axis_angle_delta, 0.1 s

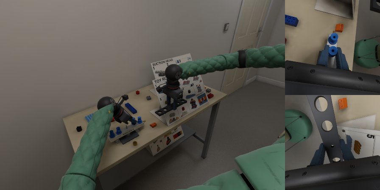R 645 -51 147, 0 0 -100, 100 -8 0, 39. L 746 159 99, -5 -63 -77, -100 8 0, 19. Base. Camera 183 506 660, 68 -52 -52, -63 -77 -6

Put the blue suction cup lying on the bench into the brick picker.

right position: 0.0 0.0 0.0; gripper: 0.0
left position: 0.1 -0.1 -0.2; gripper: 0.0
base: 0.0 0.0 0.0
